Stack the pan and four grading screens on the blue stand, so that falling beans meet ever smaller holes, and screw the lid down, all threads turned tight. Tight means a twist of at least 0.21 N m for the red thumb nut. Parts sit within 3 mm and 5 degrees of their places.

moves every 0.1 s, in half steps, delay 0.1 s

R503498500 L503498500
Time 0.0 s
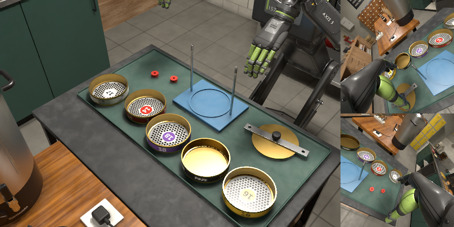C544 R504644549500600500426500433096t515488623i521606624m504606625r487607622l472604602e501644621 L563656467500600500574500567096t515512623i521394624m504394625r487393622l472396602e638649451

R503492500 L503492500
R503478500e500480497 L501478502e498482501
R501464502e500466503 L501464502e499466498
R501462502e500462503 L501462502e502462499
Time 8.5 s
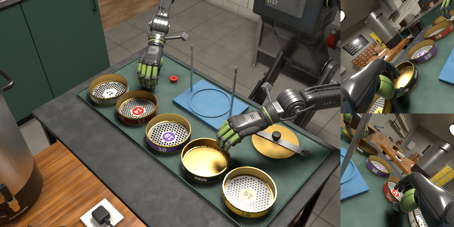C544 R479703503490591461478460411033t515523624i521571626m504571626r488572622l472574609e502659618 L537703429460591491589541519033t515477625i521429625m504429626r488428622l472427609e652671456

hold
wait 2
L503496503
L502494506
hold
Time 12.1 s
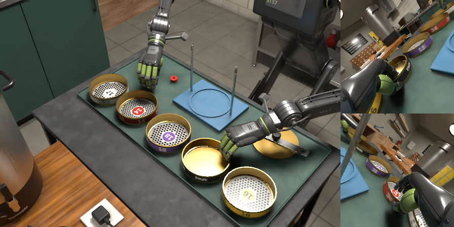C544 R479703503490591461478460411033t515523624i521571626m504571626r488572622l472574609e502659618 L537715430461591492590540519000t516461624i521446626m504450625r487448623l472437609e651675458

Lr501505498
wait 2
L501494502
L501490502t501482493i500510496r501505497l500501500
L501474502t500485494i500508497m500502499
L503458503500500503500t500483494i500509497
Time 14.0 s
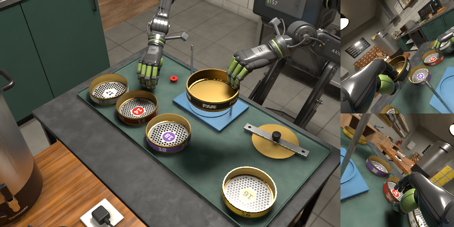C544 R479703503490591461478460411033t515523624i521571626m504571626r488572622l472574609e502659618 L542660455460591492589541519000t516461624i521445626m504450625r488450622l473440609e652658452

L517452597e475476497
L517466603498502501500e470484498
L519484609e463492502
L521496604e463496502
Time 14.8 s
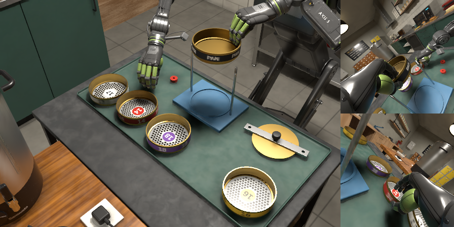C544 R479703503490591461478460411033t515523624i521571626m504571626r488572622l472574609e502659618 L548651494460591491589541518000t516461624i521445626m504450625r488450622l473440609e638651452

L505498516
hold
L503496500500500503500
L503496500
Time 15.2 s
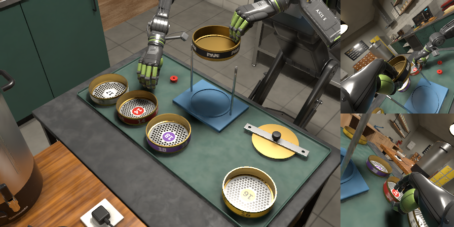C544 R479704503490591461478460411033t515523624i521571626m504571626r488572622l472574609e502659618 L548652497460591491589541518000t516460624i521445626m504450626r488450622l473440609e635651453

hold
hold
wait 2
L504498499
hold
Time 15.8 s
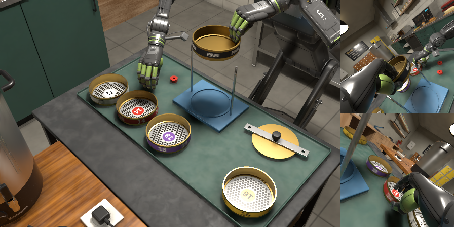C544 R479704503490591461478460411033t515523624i521571626m504571626r488572622l472574609e502659618 L548652497459591492589542518000t516460624i521445626m504450626r488450622l473440609e635651453

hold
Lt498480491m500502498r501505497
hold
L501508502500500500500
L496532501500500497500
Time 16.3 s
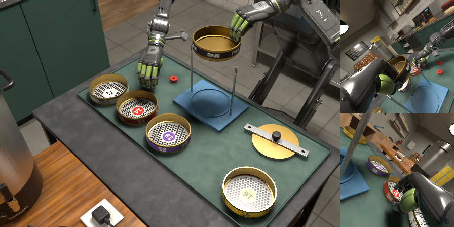C544 R479704503490591461478460411033t515523624i521571626m504571626r488572622l472574609e502659618 L549652497459591492589542518000t516460624i521445626m504450625r488450622l473440609e635651453

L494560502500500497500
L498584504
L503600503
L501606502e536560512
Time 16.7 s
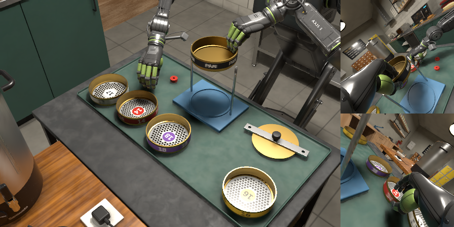C544 R479704503490591461478460411033t515523624i521571626m504571626r488572622l472574609e502659618 L547661497461592492590540518000t516460624i521445626m504450625r488450621l473440609e637659454

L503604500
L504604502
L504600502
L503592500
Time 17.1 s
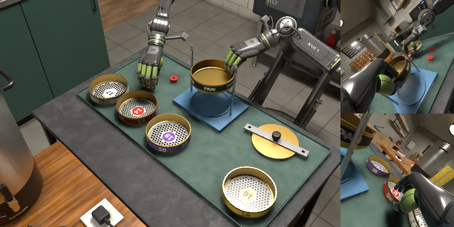C544 R479703503490591461478460411033t515523624i521571626m504571626r488572622l472574609e502659618 L547688498461592492590540518000t516460624i521445626m504450625r488450621l473440609e645672457

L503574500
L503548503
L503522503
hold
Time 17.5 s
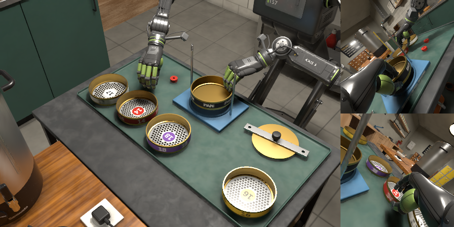C544 R479704503490591461478460411033t515523624i521571626m504571626r488572622l472574609e502659618 L547704498461592492590539518000t516460624i521445626m504450625r488450621l473440609e650681461

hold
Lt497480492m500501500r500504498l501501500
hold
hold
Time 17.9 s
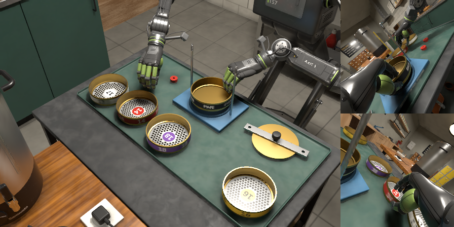C544 R479704503490591461478460411033t515523624i521571626m504571626r488572622l472574609e502659618 L547706498461592492590540518000t516460624i521445626m504450625r488450621l473440609e650682461

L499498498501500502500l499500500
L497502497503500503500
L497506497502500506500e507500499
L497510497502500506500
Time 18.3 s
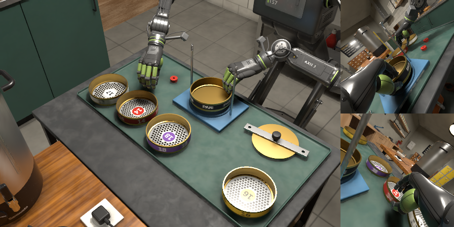C544 R479704503490591461478460411033t515523624i521571626m504571626r488572622l472574609e502659618 L547706498461592493590540519000t516460624i521445626m504449625r487449622l473440609e651682462

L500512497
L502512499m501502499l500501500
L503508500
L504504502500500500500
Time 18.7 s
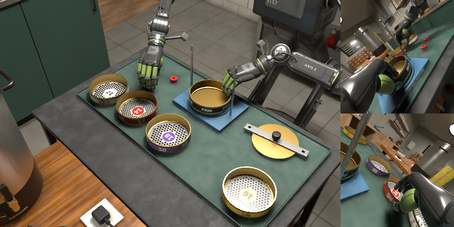C544 R479704503490591461478460411033t515523624i521571626m504571626r488572622l472574609e502659618 L546709497459591494589541519000t516460624i521445626m504449625r487449622l473440609e652683462

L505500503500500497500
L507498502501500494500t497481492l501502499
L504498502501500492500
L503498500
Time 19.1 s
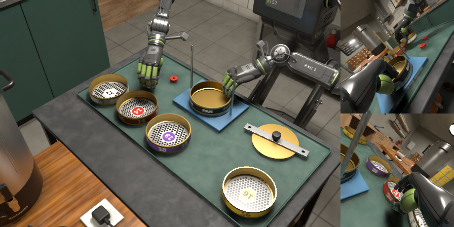C544 R479704503490591461478460411033t515523624i521571626m504571626r488572622l472574609e502659618 L547710497461592495590539520000t516460624i521445626m505449625r487449622l473440609e652682462

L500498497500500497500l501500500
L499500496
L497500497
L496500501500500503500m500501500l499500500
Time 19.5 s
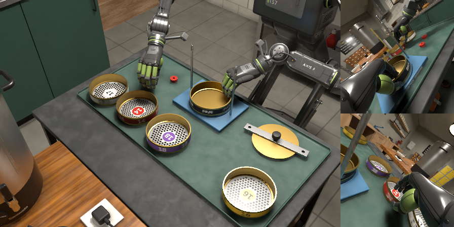C544 R479703503490591461478460411033t515523624i521571626m504571626r488572622l472574609e502659618 L547710497465593496591536520000t516460624i521445626m505450625r487449622l474440609e650681461

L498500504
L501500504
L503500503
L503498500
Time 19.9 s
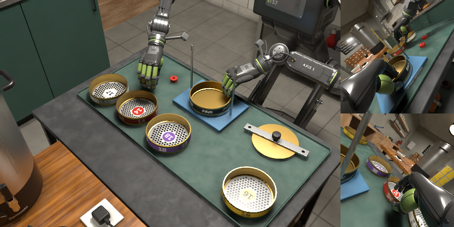C544 R479704503490591461478460411033t515523624i521571626m504571626r488572622l472574609e502659617 L547710497464593496591536520000t516460624i521446626m505450626r487449621l473440609e650682462

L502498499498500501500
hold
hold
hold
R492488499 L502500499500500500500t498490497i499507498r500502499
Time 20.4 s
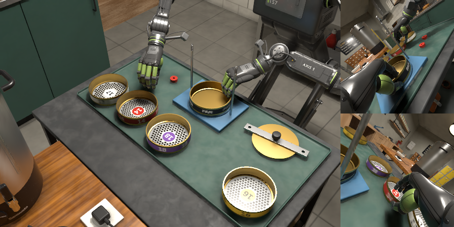C544 R479703503490591461478460411033t515523624i521571626m504571626r488572622l472574609e502659618 L547710497464593495591537520000t516460624i521445626m505449626r487449621l473440609e650682462

R480482498 Lt500499500i500501500m500500501r500500501
R473484496 Lt500502500i500498500m500498500r500498500l500498500
R469494494 Lt500504500i500496500m500495500r500496500l500497500
R481504495 Lt499510499i500487500m500485500r500488499l500494500
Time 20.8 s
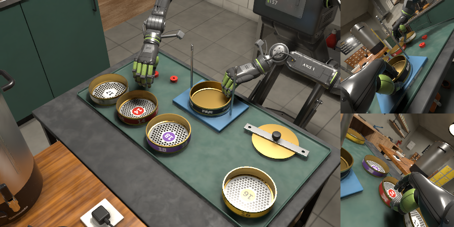C544 R474701503490591461478460411033t515523624i521571626m504571626r488571622l472574609e502657616 L547710497464593495591536520001t516462624i521444626m505449626r487448622l473439609e650682461

R495512497 L501496502t499519499i500484499m500480500r501486500l500488501
R501510502 L501478502i500488499m500485499l500490500
L501452502t499507500i500495499r500490500
L502426499
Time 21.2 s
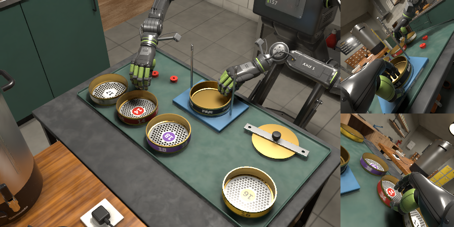C544 R472703502490591461478460411033t515523624i521571626m504571626r488571622l472574609e502658615 L546707497464593495591537520035t515480624i521429625m505430625r488434622l473428609e650681461

L502406499l500499500e474452477
L500394500e469442474
L500392500
L501392502
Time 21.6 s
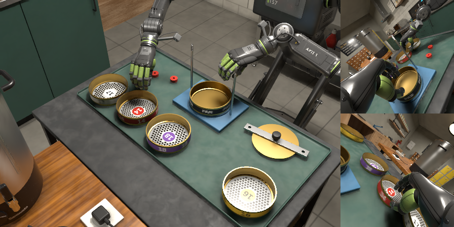C544 R472703502490591461478460411033t515523624i521571626m504571626r488571622l472574609e502658615 L546688497463593495591537520034t515478624i521429625m505429625r487429621l473426609e645672457

R503496500 L503390503498500501500
L503390503
L503390495e471432490
L510398474e501432486
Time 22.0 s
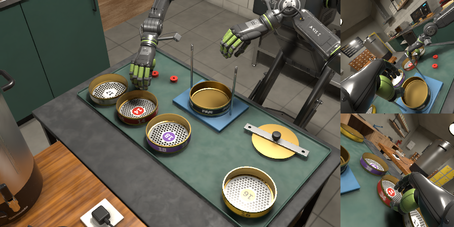C544 R472703502490591461478460411033t515523624i521571626m504571626r488571622l472574609e502658615 L546667497463593495591537520034t515478624i521429625m505429625r487429621l473426609e637660454

L516410450e527448486
L521438424498500501500
L522466407
L523486399
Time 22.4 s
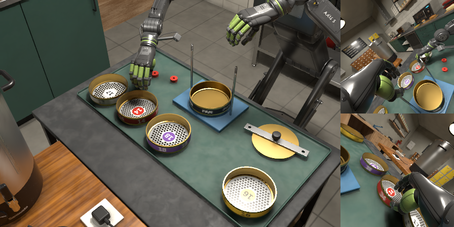C544 R472703502490591461478460411033t515523624i521571626m504571626r488571622l472574609e502658615 L549648484463593494591537519034t515478624i521429625m505429625r487429621l473426609e642649451

L523496396500500503500
L526498393
L529498394
L525498394
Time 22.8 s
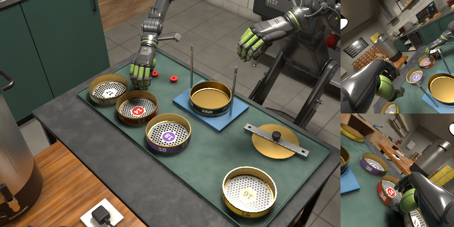C544 R472703502490591461478460411033t515523624i521571626m504571626r488571622l472574609e502658615 L554647461462592494590538519034t515478624i521429625m505429625r487429621l473426609e657650451

L519496397
L517498398498500501500
L522500400
L525500397
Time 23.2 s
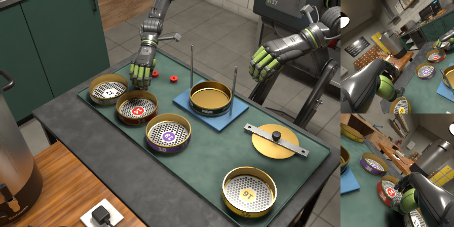C544 R472703502490591461478460411033t515523624i521571626m504571626r488571622l472574609e502658615 L558647439461592494590539519034t515478624i521429625m505429625r487429621l473426609e663650451

L526498393
L525500397
L523506401e483494498
L522526410496498501500
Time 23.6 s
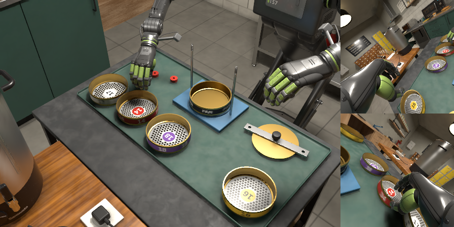C544 R472703502490591461478460411033t515523624i521571626m504571626r488571622l472574609e502658615 L563648416461592494590539519034t515478624i521429625m505429625r487429621l473426609e663650451

L518550421
L513578446498500501500
L510594468
L506604488
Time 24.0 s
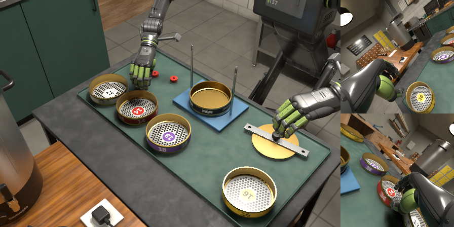C544 R472703502490591461478460411033t515523624i521571626m504571626r488571622l472574609e502657615 L567661401461592493590540518034t515478624i521429625m505429625r487429621l473426609e660653451

L500604500
L498604504498500501500e510540512
L498602504
L500598503
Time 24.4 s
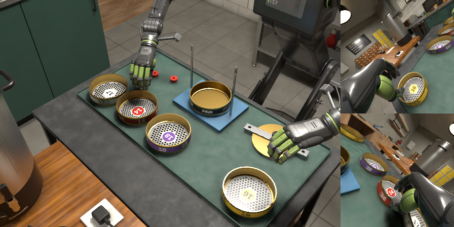C544 R472703502490591461478460411033t515523624i521571626m504571626r488571622l472574609e502657615 L567684399460591493590541518034t515478624i521429625m505429625r487429621l473426609e663662454

L498590504
L500564503
L503538503
L503514503
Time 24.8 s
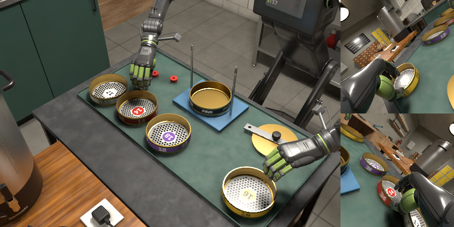C544 R472703502490592461478460411033t515523624i521571626m504571626r488571622l472574609e502657615 L566701400460591493589541518034t515478624i521429625m505429625r487429621l473426609e662670456

hold
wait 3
L500496503
R500498503
L500496503498500501500
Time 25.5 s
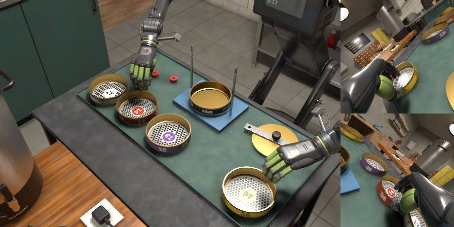C544 R472703502490591461478460411033t515523624i521571626m504571626r488571622l472574609e502657615 L566702400460591492590541518034t515478624i521429625m505429625r487429621l473426609e662671457

hold
hold
R503516503498502501500
R502532506
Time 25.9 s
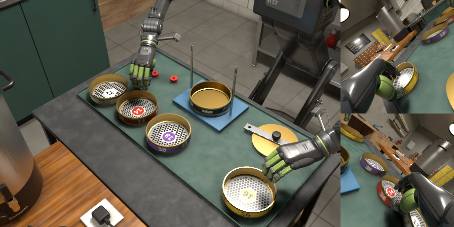C544 R472703502490591461477459411033t515523624i521571626m504571626r488572622l472574609e502657615 L566702400460591492589541518034t515478624i521429625m505429625r487429621l473426609e662671457

R501540504
R500538503
R500532503
R500522503
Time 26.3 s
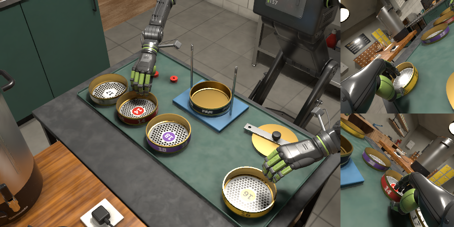C544 R472712503489591460477459412033t515523624i521571626m504571626r488571622l472574609e503661614 L566702400460591492589541518034t515478624i521429625m505429625r487429621l473426609e662671457

R501508502
hold
R503498503
hold
Rt500505500i500493500m500494500r500495500l500495500
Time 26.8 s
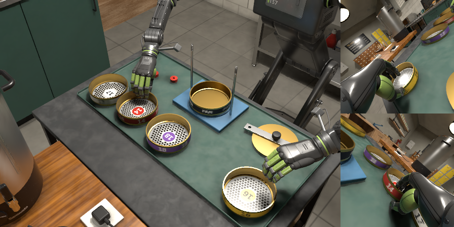C544 R472715503489591460477459412033t515523624i521571626m504571626r488571622l472574609e503663614 L566702400460591492589541518034t515478624i521429625m505429625r487429621l473426609e662671457

hold
Rt500505500i500493500m500494500r500495500l500495500
Rt500504500i500493500m500494500r500495500l500501500
Rt500504500i500493500m500494500r500495500l500501500
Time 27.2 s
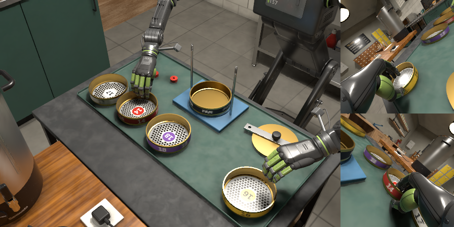C544 R472714503489591460477459412021t515528624i521563626m504565626r488566622l472570609e503663614 L566702400460591492589541518034t515478624i521429625m505429625r487429621l473426609e662671457

Rt500504500i500493499m500494499r500495500
Rt500504500i500498499m500494500r500495500
Rt500504500m500495500r500495500
Rt500504500m500495500r500495500
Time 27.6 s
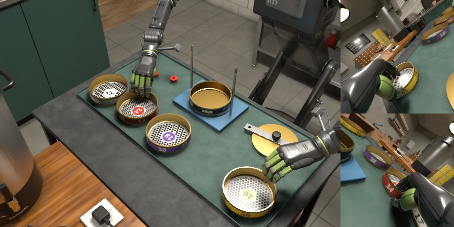C544 R472714503489591460477459412011t515533624i521559626m504557626r488560622l472571609e503662614 L566702400460591492589541518034t515478624i521429625m505429625r487429621l473426609e662671457

Rt500504500m500494500r500494500
Rt500505500m500499499r500500499
Rt500505500r500501499
Rt500505500
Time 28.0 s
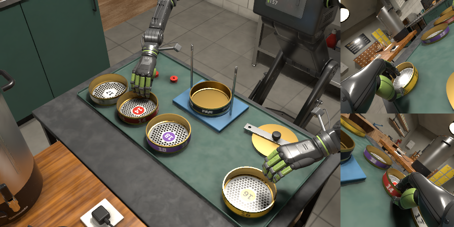C544 R472714503489591460477459412005t515537624i521559625m504554626r487556622l472571609e503663614 L566702400460591492589541518034t515478624i521429625m505429625r487429621l473426609e663671457

Rt500502500m500499500
Rt500507497i500496499m500496499
Rt501513494i499492497m500494497r500499500l500499500 L500498503
Rt502518492i499489496m500493497r500498499
hold
Ri500491497r500498499l500499500
Rm501493497
Rt500511496i500494498m501495497r500499500
Rl501499500
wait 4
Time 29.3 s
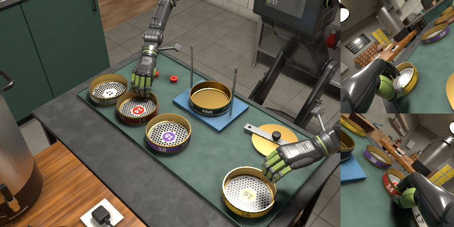C544 R472715503489591461477459412000t516542623i521557625m504554625r487557621l473569609e503663614 L566702400460591492589541518034t515478624i521429625m505429625r487429621l473426609e662671457

R503494500
hold
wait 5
R503494503t499511496r501498499
R503488503
